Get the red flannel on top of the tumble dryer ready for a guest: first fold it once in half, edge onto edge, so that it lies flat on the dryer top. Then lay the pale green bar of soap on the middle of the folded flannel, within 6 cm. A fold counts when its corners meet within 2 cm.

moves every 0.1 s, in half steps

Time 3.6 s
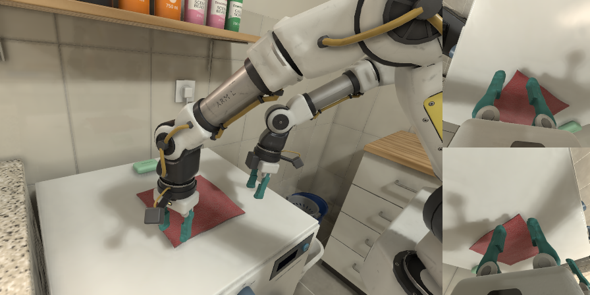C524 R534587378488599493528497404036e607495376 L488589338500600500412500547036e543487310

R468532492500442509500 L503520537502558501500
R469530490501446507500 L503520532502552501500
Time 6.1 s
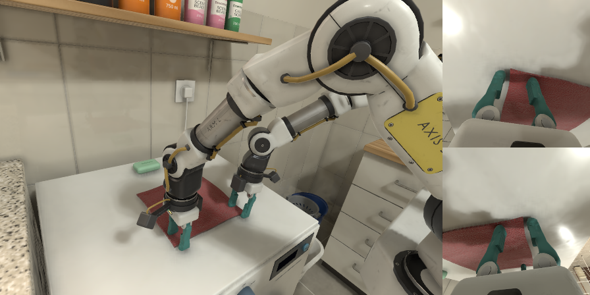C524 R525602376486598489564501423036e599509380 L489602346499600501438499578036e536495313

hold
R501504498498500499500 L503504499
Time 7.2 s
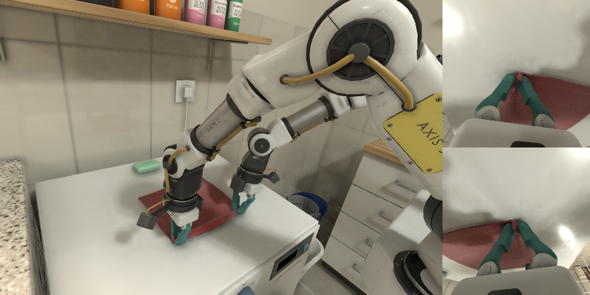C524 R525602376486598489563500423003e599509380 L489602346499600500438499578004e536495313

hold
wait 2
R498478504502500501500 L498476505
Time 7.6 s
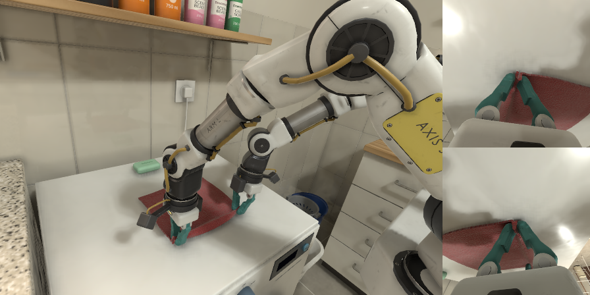C524 R525602376486598489564500423003e599509380 L489602346499600500437500578004e536495313

R492452512503500503500 L492452514501498503500
R481432527507500508500 L479432528502498505500
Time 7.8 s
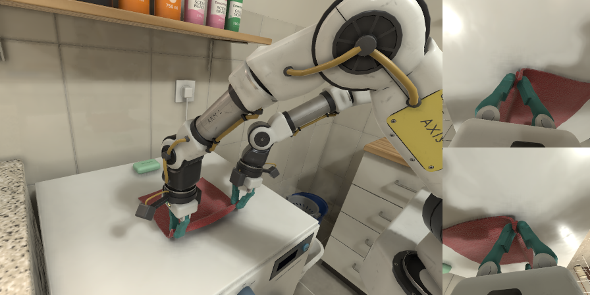C524 R523597377485598490563502423003e600507379 L488597348498600501437499578004e537494313

R472430542511502509500 L470430541506500507500
R461438557514502513500 L457438555507500510500
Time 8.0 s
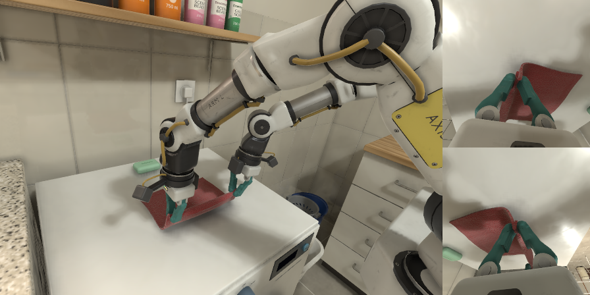C524 R520590382481598495563508423003e601505379 L484590352496600502437496578004e539492314

R453452564516502514500 L449456563506500511500
R451476570517502516500 L444480569507500514500
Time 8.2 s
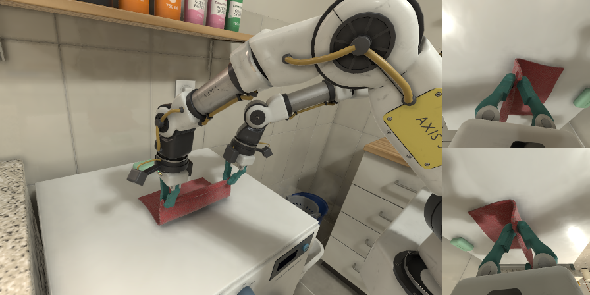C524 R516586387478598498562513423003e600506379 L480586357493600503437493577004e538494316

R447496573519504517500 L443500571509500515500
R452524566517502516500 L449526564507500514500
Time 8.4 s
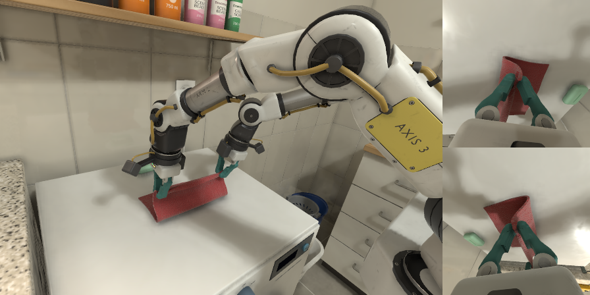C524 R509586396472596505560522423003e599510380 L473587366488599506437487577004e536498319

R458544558516502514500 L455546556506500511500
R470556541 L468556540
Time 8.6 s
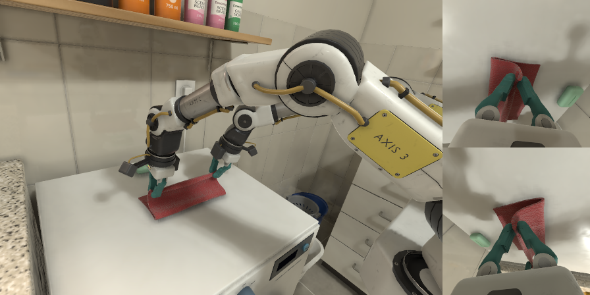C524 R505591401468594509559528424003e596516381 L468592371485599508438485577004e533504323

R482554525 L480554524
R495536511 L494534508
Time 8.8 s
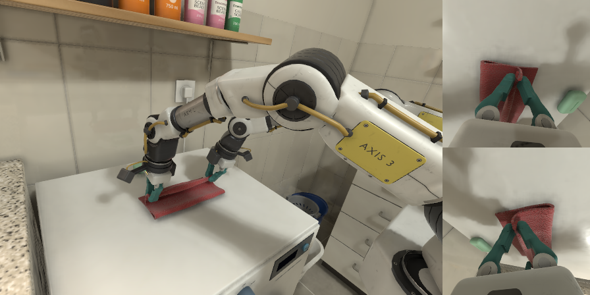C524 R503596403468594510559528424003e594523381 L466597373485599508438484577004e531509325

R503514503501500503500
hold
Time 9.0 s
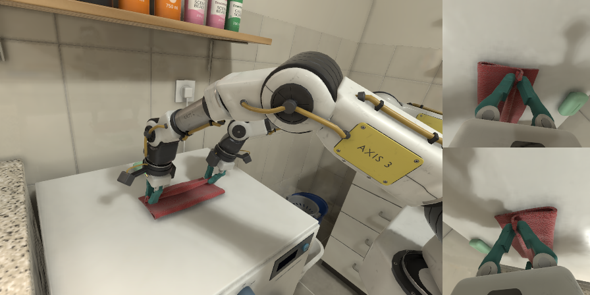C524 R503597403467594510558529424003e594525381 L466598373484598508438484577004e530511326

hold
hold
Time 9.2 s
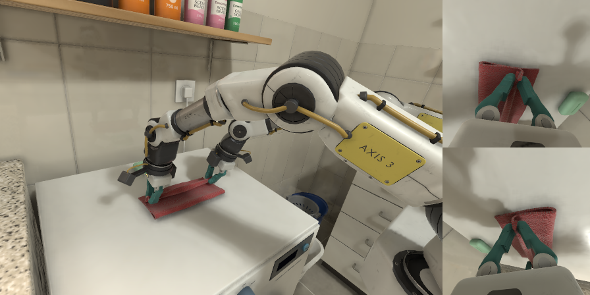C524 R503597403467594510558529424003e594524381 L466598373484598508438484577004e530510326

R502500501500500500528 L500500500502500501528
hold
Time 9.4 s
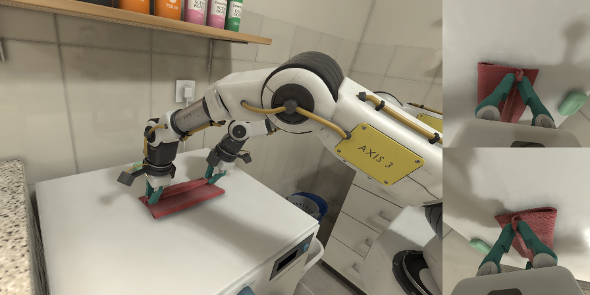C524 R503597404467594510558529424003e594525381 L466598373484598509438483577004e530511326

R504498500 L503498499
hold
